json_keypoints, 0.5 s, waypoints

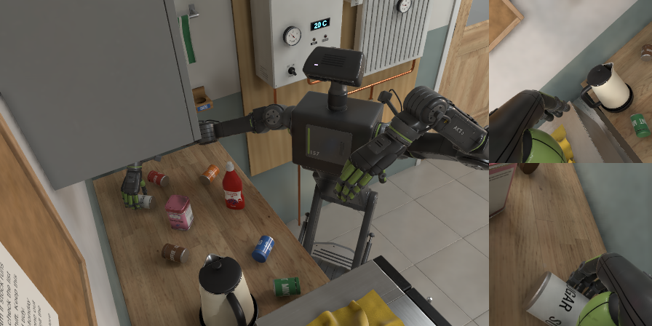R 423 -670 942, -6 -1 -100, 96 28 -6, 52, tips 15 11 125, 21 78 126, 4 79 125, -13 78 122, -28 90 109. L 470 201 1386, 4 -5 -100, -75 66 -7, 96, tips 15 12 123, 21 -106 124, 4 -106 125, -13 -107 122, -28 -104 102. Base. Camera 1148 335 2002, -65 -43 -62, -49 87 -9
{"right": {"points": [430.3, -668.6, 1062.0, 388.5, -680.4, 944.4, 457.6, -660.0, 940.0], "thumb": [15.3, 11.4, 124.5], "index": [20.7, 77.9, 125.8], "middle": [4.0, 79.2, 125.5], "ring": [-12.6, 78.4, 121.6], "little": [-27.9, 90.3, 108.9]}, "left": {"points": [465.1, 207.3, 1505.7, 427.1, 239.7, 1382.2, 513.7, 162.9, 1389.8], "thumb": [15.1, 12.0, 123.1], "index": [21.1, -105.7, 124.2], "middle": [4.0, -106.2, 125.3], "ring": [-12.5, -106.9, 121.5], "little": [-28.1, -104.4, 102.2]}, "base": [0.0, 0.0, 0.000]}

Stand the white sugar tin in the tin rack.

{"right": {"points": [423.2, -661.5, 1090.0, 390.1, -678.5, 972.9, 440.9, -665.4, 968.5], "thumb": [17.5, 45.9, 116.6], "index": [20.9, 58.8, 121.9], "middle": [3.9, 68.3, 123.3], "ring": [-12.6, 74.0, 120.7], "little": [-27.9, 89.3, 108.9]}, "left": {"points": [465.8, 206.9, 1505.5, 427.7, 239.3, 1382.0, 514.3, 162.5, 1389.6]}, "base": [0.0, -0.1, 0.000]}
